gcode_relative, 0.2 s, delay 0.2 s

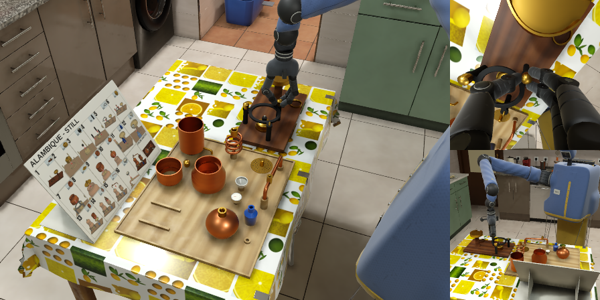R 749 -270 110, 0 0 -100, -66 -75 0, 8, tips 0 -17 177, 15 15 178, -15 13 177. Base. Camera -27 792 1046, 52 -53 -67, -71 -71 0

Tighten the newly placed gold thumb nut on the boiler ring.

G91 G1 X0.5 Y-0.5 Z-0.1 A0.1 B0.0 C-12.0 S0.0
M100 (middle) 0.0 -1.0 -1.2
